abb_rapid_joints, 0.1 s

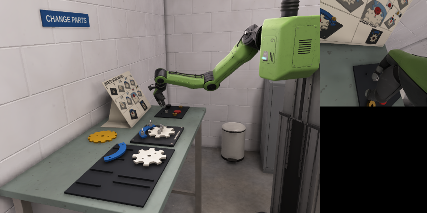R joints 22 39 79 -105 57, 448 -531 83, -30 3 -95, 17 -98 -8, 16, tips 15 25 124, 15 69 126, 6 43 74, -10 40 66. Torso joints 785. Base. Camera 805 878 512, -23 -93 -29, -97 25 -5
MoveAbsJ [22.3,39.2,79.4,-104.9,57.3], vmax, fine, tool0;
g_MoveTo 16.5;
Set_thumb [14.9,24.6,124.3];
Set_index [14.9,69.0,125.5];
Set_middle [6.5,43.1,74.0];
Set_ring [-10.1,40.1,65.9];
Set_torso [785.4];
Set_base [0.0,0.0,0.0];

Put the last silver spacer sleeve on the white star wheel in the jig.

MoveAbsJ [22.2,41.5,75.4,-104.6,64.4], vmax, fine, tool0;
g_MoveTo 16.7;
Set_thumb [15.2,24.4,124.3];
Set_index [15.2,68.6,125.5];
Set_ring [-10.1,40.1,65.2];
